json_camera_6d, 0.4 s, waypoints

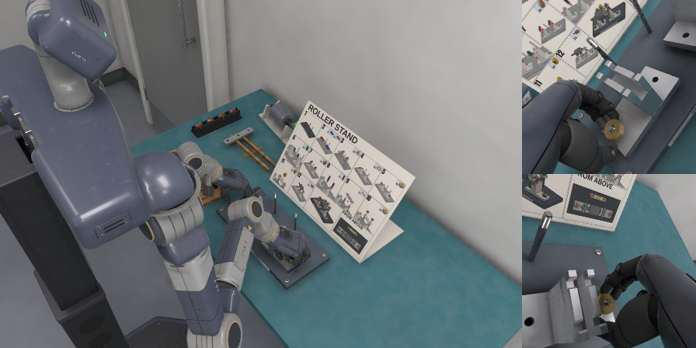R 77 230 1276, 0 70 71, 100 2 -2, 31, tips 17 26 124, 24 72 125, 7 73 125, -10 40 63, -21 39 57. L -76 88 1422, 1 69 72, -97 17 -16, 22, tips 8 -32 122, 25 -72 127, 5 -67 125, -10 -43 56, -22 -42 51. Base. Camera 1130, 0 -70 -71
{"right": {"position": [0.077, 0.230, 1.276], "rotation": [0.030, -0.713, 0.701, 1.000, 0.022, -0.021], "gripper": 0.031, "thumb": [0.017, 0.026, 0.124], "index": [0.024, 0.072, 0.125], "middle": [0.007, 0.073, 0.125], "ring": [-0.010, 0.040, 0.063], "little": [-0.021, 0.039, 0.057]}, "left": {"position": [-0.076, 0.088, 1.422], "rotation": [0.237, 0.699, -0.675, -0.972, 0.175, -0.160], "gripper": 0.022, "thumb": [0.008, -0.032, 0.122], "index": [0.025, -0.072, 0.127], "middle": [0.005, -0.067, 0.125], "ring": [-0.010, -0.043, 0.056], "little": [-0.022, -0.042, 0.051]}, "base": [0.000, 0.000, 0.000]}

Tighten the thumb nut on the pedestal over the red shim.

{"right": {"position": [0.078, 0.232, 1.276], "rotation": [0.034, -0.709, 0.704, 0.999, 0.026, -0.022], "gripper": 0.037, "thumb": [0.015, 0.021, 0.124], "index": [0.024, 0.073, 0.125], "middle": [0.007, 0.072, 0.125], "ring": [-0.010, 0.041, 0.066], "little": [-0.021, 0.039, 0.060]}, "left": {"position": [-0.076, 0.091, 1.420], "rotation": [0.234, 0.696, -0.679, -0.972, 0.170, -0.161], "gripper": 0.037, "thumb": [0.014, -0.022, 0.125], "index": [0.024, -0.074, 0.125], "middle": [0.007, -0.075, 0.126], "ring": [-0.010, -0.041, 0.062], "little": [-0.022, -0.040, 0.055]}, "base": [0.000, 0.000, 0.000]}
